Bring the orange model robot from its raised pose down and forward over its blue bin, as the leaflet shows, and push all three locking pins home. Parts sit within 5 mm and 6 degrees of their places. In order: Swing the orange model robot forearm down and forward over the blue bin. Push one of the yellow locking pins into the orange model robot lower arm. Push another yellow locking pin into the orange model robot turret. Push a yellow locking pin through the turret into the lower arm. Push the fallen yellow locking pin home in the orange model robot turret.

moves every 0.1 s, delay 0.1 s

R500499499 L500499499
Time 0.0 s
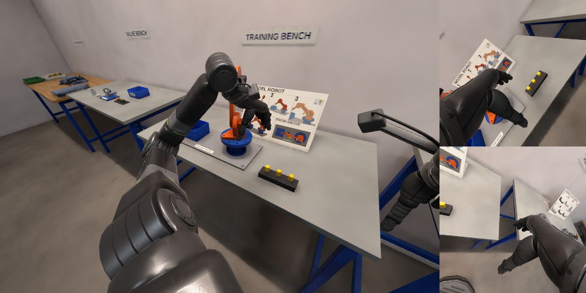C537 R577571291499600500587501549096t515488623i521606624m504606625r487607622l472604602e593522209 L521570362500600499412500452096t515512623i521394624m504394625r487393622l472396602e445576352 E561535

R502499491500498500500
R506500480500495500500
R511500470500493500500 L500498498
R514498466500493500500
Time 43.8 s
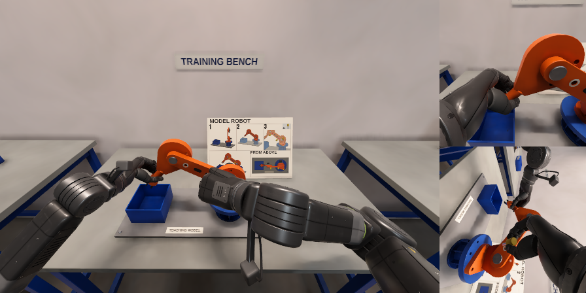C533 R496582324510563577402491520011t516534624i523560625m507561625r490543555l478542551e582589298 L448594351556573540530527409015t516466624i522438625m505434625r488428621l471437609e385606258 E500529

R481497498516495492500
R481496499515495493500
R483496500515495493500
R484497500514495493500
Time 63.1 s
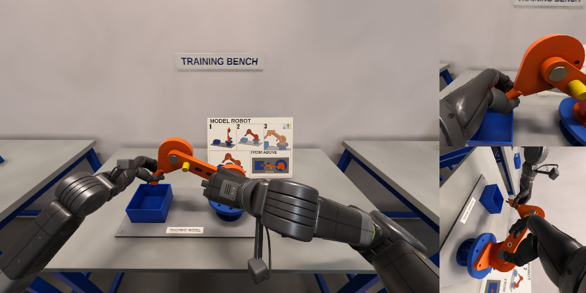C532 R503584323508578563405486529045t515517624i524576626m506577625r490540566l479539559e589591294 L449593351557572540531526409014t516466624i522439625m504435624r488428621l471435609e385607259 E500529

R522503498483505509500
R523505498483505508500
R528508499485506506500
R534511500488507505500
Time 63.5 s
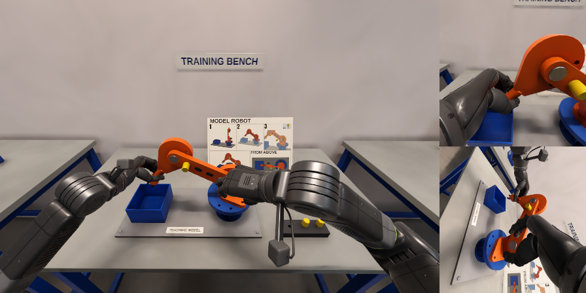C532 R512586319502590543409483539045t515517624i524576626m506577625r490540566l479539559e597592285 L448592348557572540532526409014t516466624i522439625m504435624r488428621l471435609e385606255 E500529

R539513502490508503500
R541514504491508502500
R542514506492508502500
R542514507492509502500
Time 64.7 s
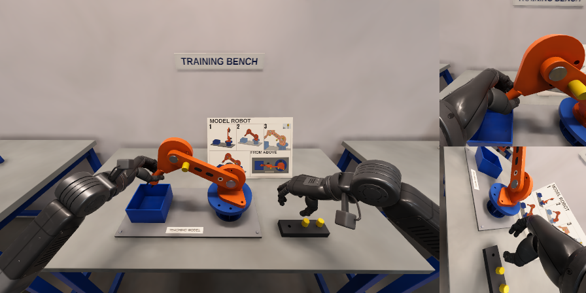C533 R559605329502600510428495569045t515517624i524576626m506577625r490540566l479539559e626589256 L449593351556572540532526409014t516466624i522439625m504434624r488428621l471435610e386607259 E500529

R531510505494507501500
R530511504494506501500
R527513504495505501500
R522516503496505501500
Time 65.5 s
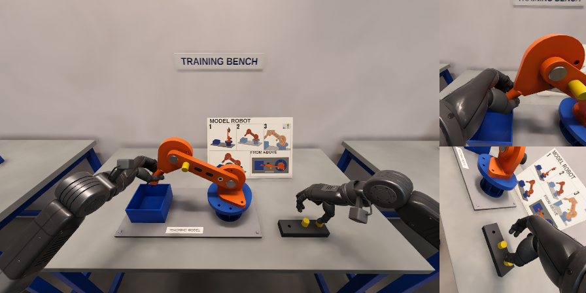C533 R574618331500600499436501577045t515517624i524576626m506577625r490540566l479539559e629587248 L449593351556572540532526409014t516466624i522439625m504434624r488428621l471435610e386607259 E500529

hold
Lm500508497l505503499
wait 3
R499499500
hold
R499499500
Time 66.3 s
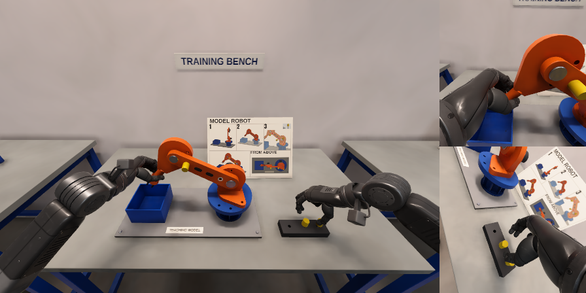C533 R574618331500600499436501577045t515517624i524576626m506577625r490540566l479539559e629587248 L449593351556572540532526409014t516466624i522439625m505435624r488428621l471435609e386607259 E500529

hold
hold
R500503499t500504501i500495500m500495500 Ll505502499
R501507499
R500511499t500504500m500495500
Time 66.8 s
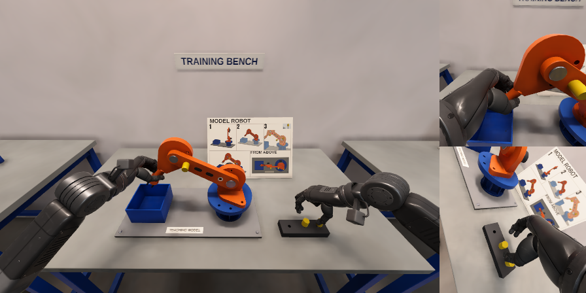C533 R574619331500600499436501577040t515519624i524574626m506574625r490540566l479539559e629588247 L449593351556572540532526409014t516466623i522439625m505435624r488428621l471435609e386607259 E500529

R500513499t500504499i500497499
R499514499t500509498i499495499m500496499r500500498l500500498 Ll505501500
R499514499t500501500i499500500m501500500r500500501l500500501
R499512499t500498501i500502501m500501500r500500501l500500501
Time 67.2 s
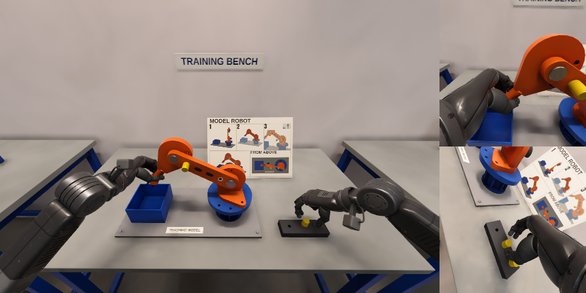C533 R574624331500600499436501577028t515526623i523569625m506570625r490540565l479539559e628589247 L449593351557572540532526409014t516465623i522439625m505435624r488428621l471435609e386607259 E500529

R500511499l500500501
hold
hold
hold
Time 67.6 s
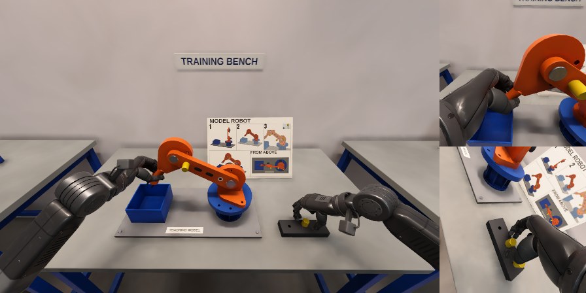C533 R573628331500600499436501577034t515522625i524571626m506571625r490540566l479539560e628590246 L449593351556572540532526409014t516465623i522439625m505434624r488428621l471435609e386607259 E500529

Rt500504500i500496500m500497500
Rt500506500i500494500m500495500
Rt500506500i500493500
Rt500506500i500493500m500495500
Rt500505500i500493500m500495500
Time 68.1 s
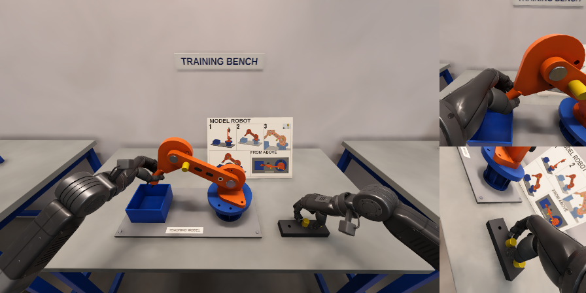C533 R573628331500600499436501577023t515528625i524565626m506567625r490540566l479539560e628590246 L449593351556572540532526409014t516465623i522439625m505434624r488428621l471435609e386607259 E500529

Rt500505500i500493500m500495500
Rt500505500i500493500m500495500
Rt500500499i500498499m500495500
Rt501508498i499494498m500498499
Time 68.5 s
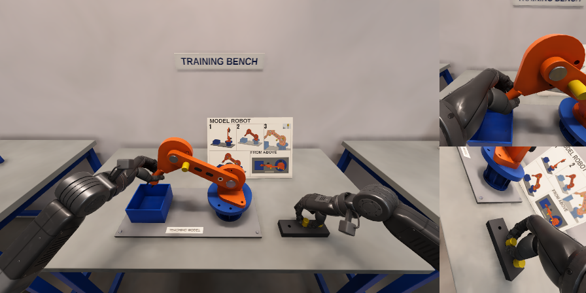C533 R573628331500600499436500577014t515531625i524559627m506561626r490540566l479539560e628590246 L449593351556572540532526409014t516465623i522439625m505434624r488428621l471435609e386607259 E500529

Rt502522492i498489496m500492496r500500498l500500498
Rt504534485i497483493m499488493r500500497l501500497
Rt503527489i497486494m499489494
Rr500500497l501501497
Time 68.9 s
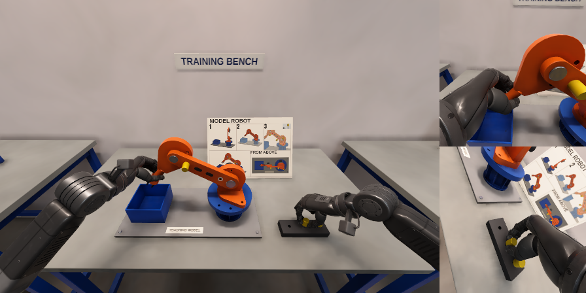C533 R573628331500600499436501577009t515535624i525556625m506561625r490540564l479539558e628590246 L449593351556572540532526409014t516465623i522439625m505434624r488428621l471435609e386607259 E500529

Rt503524491i496488495m500487494r500500497
Rl500500498
Rt504524490r500500497l500500498
hold
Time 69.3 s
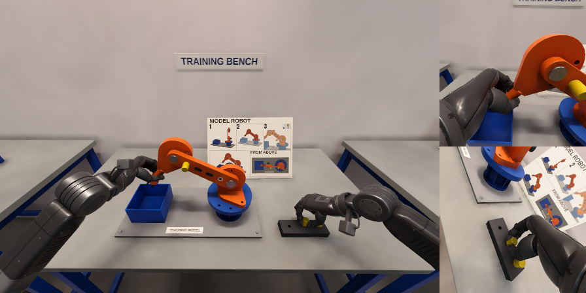C533 R573628331500600499436501577009t514534624i525556625m506561625r490540561l479540555e628590246 L449593351556572540532526409014t516465623i522439625m505434624r488428621l471435609e386607259 E500529

Rr500501497l500501498
R500497499 Ll506501499
R500493499
R500488499i496487495r499501498l500501498
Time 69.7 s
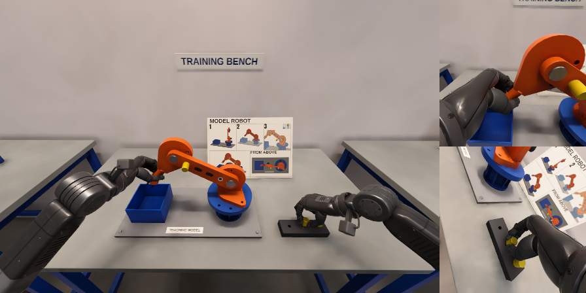C533 R573628331500600499436501577009t515535624i525556625m506561625r491541558l479540553e628590246 L449593351556572540532526409014t516465623i522439625m505434624r488428621l471435609e386607259 E500529

R500485499
R501484500 Ll506500500
R501484500t504524491r500502499
R501485499
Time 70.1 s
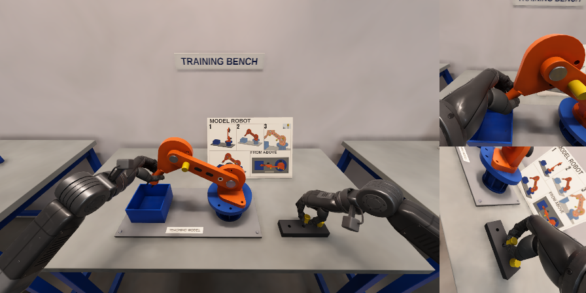C533 R574622331500600499436500577010t515535624i525557626m506561625r490542556l478541551e629588247 L449593351557572540532526409014t516465623i522439625m505434624r488428621l471435609e386607259 E500529

R500485499
R500486499
R499487499
R500490499
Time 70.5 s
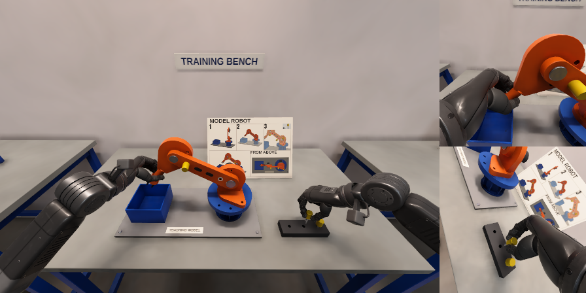C533 R574617331500600499436500577010t515535624i524557626m506561625r490543556l478541551e629587248 L449593351556572540532526409014t516465623i522439625m505434624r488428621l471435609e386607259 E500529

R500494500
hold
hold
hold
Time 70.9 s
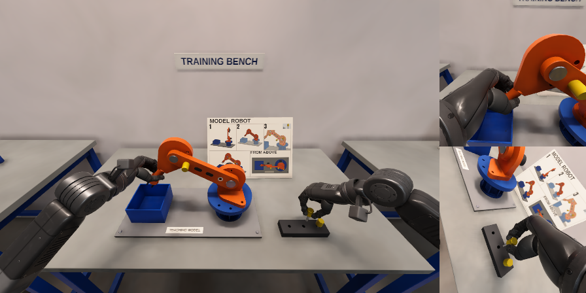C533 R574615331500600499436501577010t515535624i524557626m506561625r490543556l478541551e629587249 L449593351556572540532526409014t516465623i522439625m505434624r488428621l471435609e386607259 E500529

R490494498502498499500
R480489497505496499500
R473486496506495499500
R473486496506495499500
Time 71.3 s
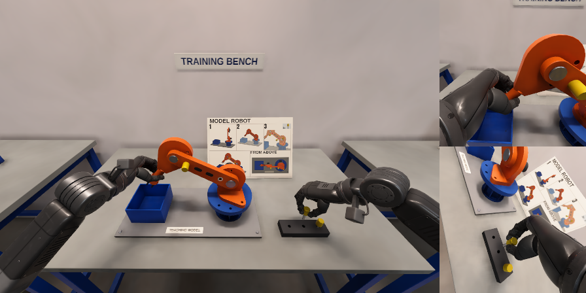C533 R567612330501600504433498574010t515535624i524557626m506561625r490543556l478541551e628588251 L449593351556572540532526409014t516465623i522439625m505434624r488428621l471435609e386607259 E500529

R472485496506494499500
R471484496506494499500
R471483494506494499500
R470484493507494499500
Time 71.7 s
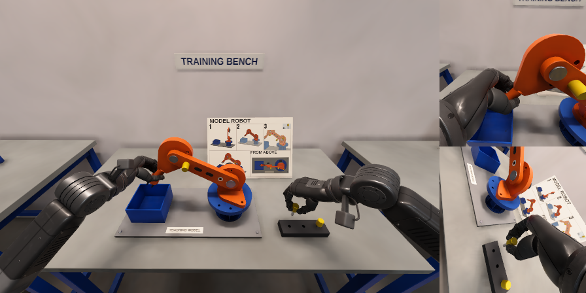C533 R556606329502599512427493568010t515535624i524557626m506561625r490543556l478541551e624590257 L449593351556572540532526409014t516465623i522439625m505434624r488428621l472435609e386607259 E500529

R469484494507494499500
R468484495507494499500
R467483495507493499500
R467482494507493499500
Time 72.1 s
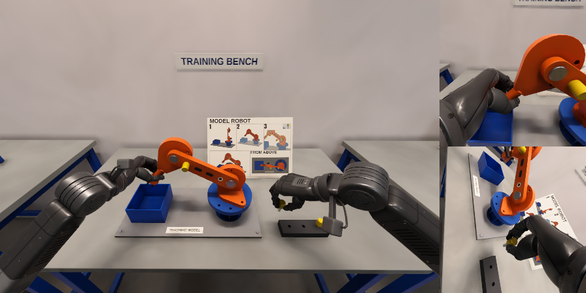C533 R543600328502597522421488561010t515535624i524557626m506561625r490543556l478541551e619593265 L449593351556572540532526409014t516465623i522439625m505434624r488428621l472435609e386607259 E500529

R466481493508493499500
R465481492508493499500
R464481492509493499500
R465482494509493498500
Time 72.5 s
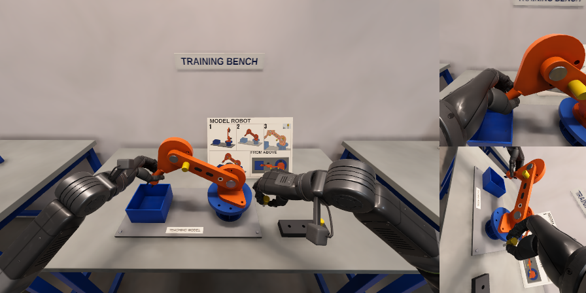C532 R529593325501594533416483552010t515535624i524557626m506561625r490543556l478541551e610594275 L449593351556572540531526409014t516465623i522439625m505434624r488428621l472435609e385607259 E500529

R473488496512493496500
R482495499515493494500
R488500499517493493500t505526490i496485494m500485493
R489501499518493493500
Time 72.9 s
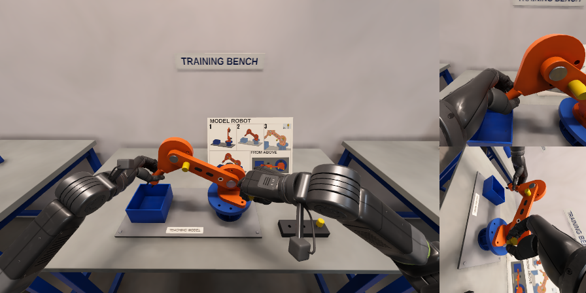C532 R520589322504586550410481539010t515535624i524557626m506561625r490543556l478541551e605593277 L448592348556572540532526409014t516465623i522439625m505434624r488428621l472435609e385606255 E500529

R488502499518494493500
R488503499517494492500t504527489
R488502499517494492500
R488502499517494493500t504528488i496484493
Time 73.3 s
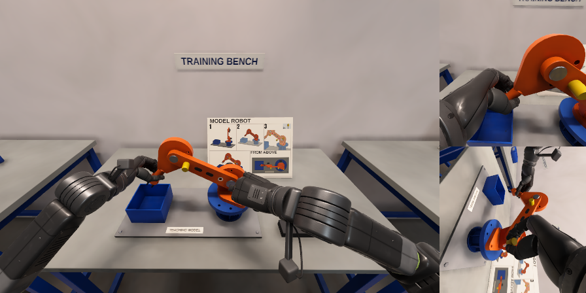C532 R515590326508571570405484528010t516534624i524557626m507561625r490543556l478541551e603597280 L449593351557572540531526409014t516465623i522439625m505434624r488428621l472435609e385607259 E500529

R489502499516494493500t504529487i496483493m499485492
R489503500516494493500m499484492
R489502500516494493500t505530486
R489502499516494493500i496482492
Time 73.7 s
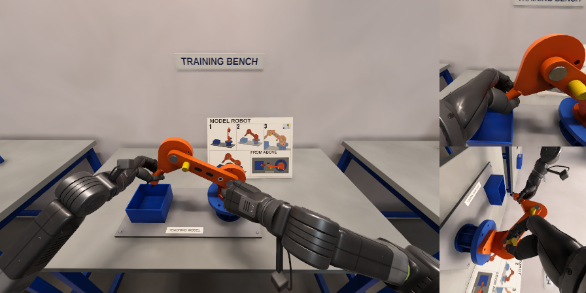C532 R510591327508553584402488517010t516535624i524557626m506561625r490543556l478541551e601600279 L449593351557572540531526409014t516465623i522439625m505434624r488428621l472435609e385607259 E500529

R490502499515495493500
R490502499515495494500t504531485m499483491
R490502500514495494500t505532484i498481491
R491502500513495494500t505533484
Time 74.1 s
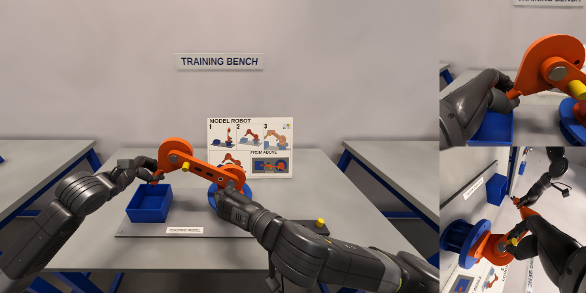C532 R506591327506534594400495508010t516534624i524557626m506561625r490543556l478541551e600603278 L449593351557572540531526409014t516465623i522439625m505434624r488428621l472435609e385607259 E500529

R491502500513495494500i496481491m499483491
R492501500513495495500
R492501501513496495500
R493501501512496495500
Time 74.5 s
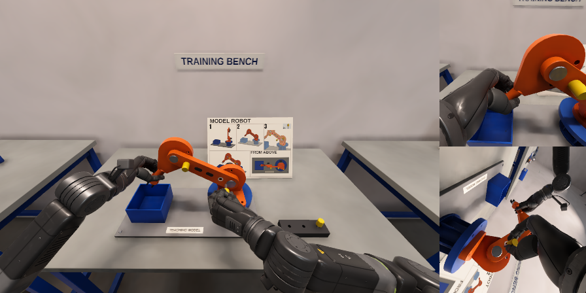C532 R502592328502517599400502501010t516534624i519557625m507560624r490543556l478541551e600606276 L449593351557572540531526409014t516465623i522439625m505434624r488428621l472435609e385607259 E500529

R493501501511496495500t504535483i501482493
R494500501510496495500t500520490i502490496m499493497l500501500
R496500500507497497500t501519491m499497500
R499500500504499498500t497493504i504502501m500508507r500497510l501497509
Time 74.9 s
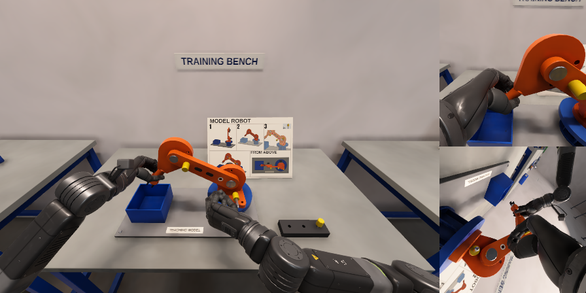C532 R499592328497504600400508497000t518545621i521553625m506549619r490543556l478542551e599606275 L449593351557572540531526409014t516465623i522439625m505434624r488428621l472435609e385607259 E500529

Rt497496504i503498501m501505506l501497509
R501499500500500500500t497498503i502497501m501502504
Rt499502501m500497501r500500503
Rt501512496i498494498m499495498r499500500l500500499
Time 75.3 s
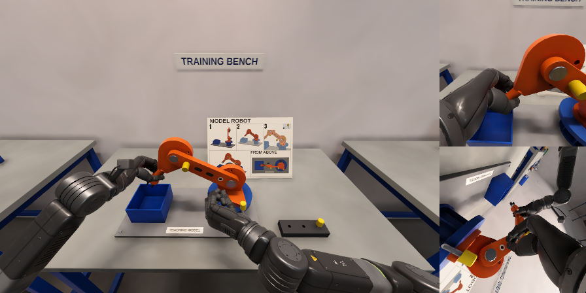C532 R499592329497503600400509497000t515541625i524552626m506553625r490540566l479539559e600606275 L449593351557572540531526409014t516465623i522439625m505434624r488428621l472435609e385607259 E500529

Rt503525489i496488495m499489494r500500497l500500498 L501499499500500500500
Rt504532483i495484492m499485491l501500497
Rt505534481i495482491m499484491r500500497
Rt504526485i496486493m499488493r500500497l501501497
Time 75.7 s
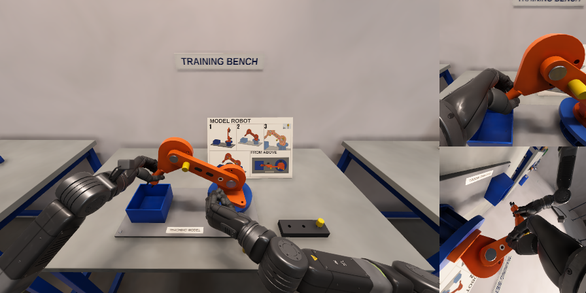C532 R499592329497503600400509497000t515550622i525548624m505549624r490540563l479539557e600606275 L449593351556572540531527409014t516465623i522439625m505434624r488428621l472435609e385607259 E500529

Rt502514492i496493497m500493496
Rt500505497i498498499m500497499r500500497l500500498
Rt499497500i499502501m499501501r500501497l500500498
Rt499496501i500501501m500502501l500500498
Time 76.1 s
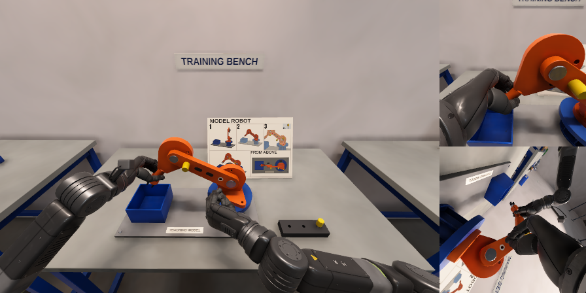C532 R499592329497503600400509497000t515549622i525549625m505550624r490540559l479540554e600606275 L449593351556572540531527409014t516465623i522439625m505434624r488428621l472435609e385607259 E500529

Rm500502501l500501499
Rt499497500r500501500l500501500
Ri500501500r500501501l500500501
Ri500501500m499502501r500500502
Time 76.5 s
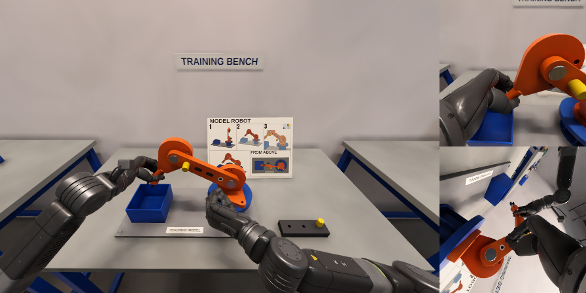C532 R499592329497503600400509497000t515547621i525550626m505551625r490542558l478541553e600606275 L449593351556572540531527409014t516465623i522439625m505434624r488428621l472435609e385607259 E500529

Rl500500501
Rt499498500i501502501
hold
Rl501500501
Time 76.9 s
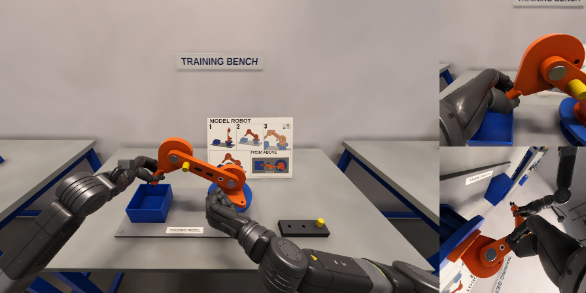C532 R499592329497503600400509497000t514546621i525550626m504551625r490541560l478541554e600606275 L449593351556572540531527409014t516465623i522439625m505434624r488428621l472435609e385607259 E500529

hold
hold
hold
hold
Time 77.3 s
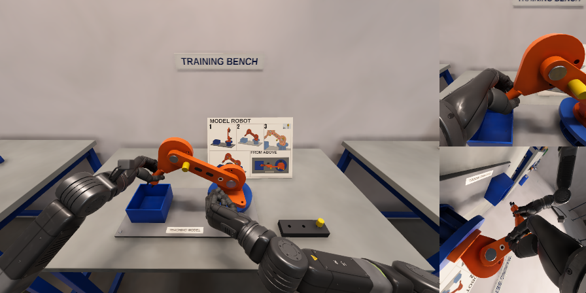C532 R499592329497503600400509497000t514546621i526551626m504552626r490541560l479540555e600606275 L449593351556572540531527409014t516465623i522439625m505434624r488428621l472435609e385607259 E500529

hold
Ri500499500
Rt499500501m501500500
Rm501499500
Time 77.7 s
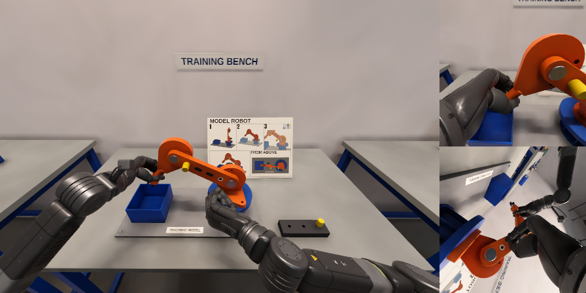C532 R499592329497503600400509497000t514545621i526550626m504553626r490541560l479540555e600606275 L449593351556572540531527409014t516465623i522439625m505434624r488428621l472435609e385607259 E500529

Ri499500500
Ri499500500
Rm500499499
Ri500499500
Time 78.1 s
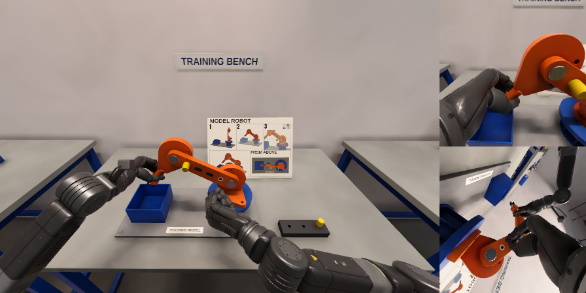C532 R499592329497503600400509497000t514546622i525550626m505553626r490541560l479540555e600606275 L449593351556572540531527409014t516465623i522439625m505434624r488428621l472435609e385607259 E500529

hold
hold
Ri499499500
hold
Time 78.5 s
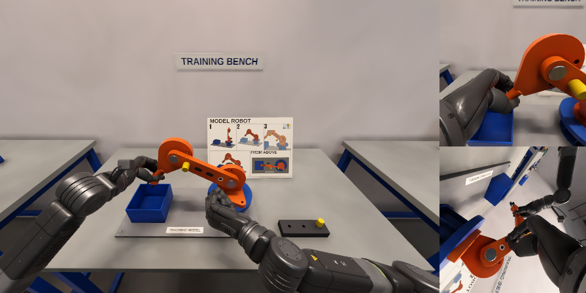C532 R499592329497503600400509497000t514546622i525551626m505553626r490541560l479540555e600606275 L449593351556572540531527409014t516465623i522439625m505434624r488428621l472435609e385607259 E500529

E500502
Ri499499500 Lt505468485l507500499 E500516
E500544
E500578
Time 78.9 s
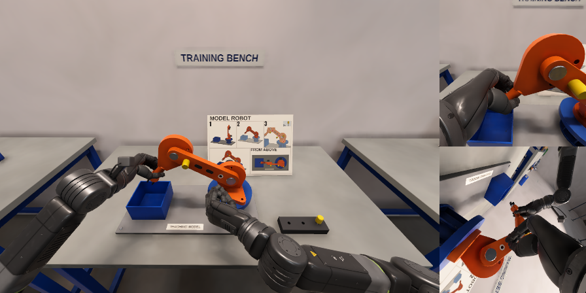C533 R499592329497503600400509497000t514546622i524550626m505553626r490541560l479540555e600606275 L449593351556572540531527409014t516465623i522439625m505434624r488428621l472434609e385607259 E500532

Ll506499499 E500606
Ri500498499 E500618
E500612
E500587
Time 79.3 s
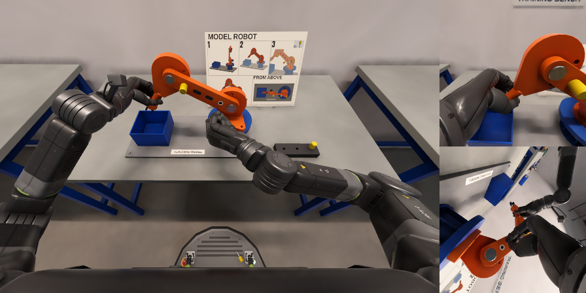C555 R502585333497503600400509496000t514546622i525550625m505553626r490541560l479540555e603599280 L452586355556572541532527409014t516465623i522439625m505435624r488428621l474432609e388600263 E500558

Lm500507498l503500500
hold
Ll501501500
hold
